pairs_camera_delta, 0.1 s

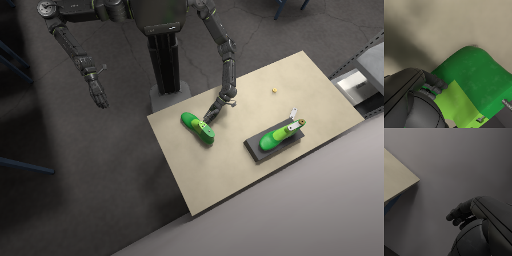R -450 -143 974, 12 63 76, 40 67 -62, 73, tips 12 -4 105, 17 81 106, 3 82 105, -11 82 102, -23 82 89. L 90 -50 1075, -72 62 -30, 2 -42 -91, 81, tips 13 7 104, 18 -89 104, 3 -91 105, -11 -87 102, -23 -85 87. Base. Camera 1099, 3 -37 -93

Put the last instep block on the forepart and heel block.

R: position x=+0 y=+0 z=+0 grip=-1 thumb thumb_x=+0 thumb_y=+0 thumb_z=+0 index index_x=+0 index_y=+0 index_z=+0 middle middle_x=+0 middle_y=+0 middle_z=+1 ring ring_x=+0 ring_y=+0 ring_z=+0 little little_x=+0 little_y=+0 little_z=+0 | L: position x=+18 y=-22 z=-12 rotation rx=-0.1 ry=+0.0 rz=+0.1 grip=-1 thumb thumb_x=+0 thumb_y=+2 thumb_z=-1 index index_x=+0 index_y=-1 index_z=+0 middle middle_x=+0 middle_y=+1 middle_z=+0 ring ring_x=+0 ring_y=-1 ring_z=+0 little little_x=+0 little_y=-1 little_z=+0 | base forward=+0 left=+0 turn_left=+0.0
